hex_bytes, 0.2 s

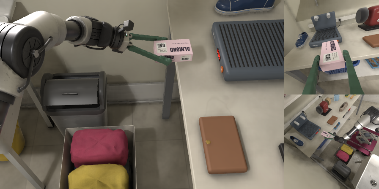R 72 741 714, 91 41 8, 9 0 -100, 79. Camera 1708, 0 81 59, 100 0 0

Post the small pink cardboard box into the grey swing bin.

6BB73C6139837CE73F32A
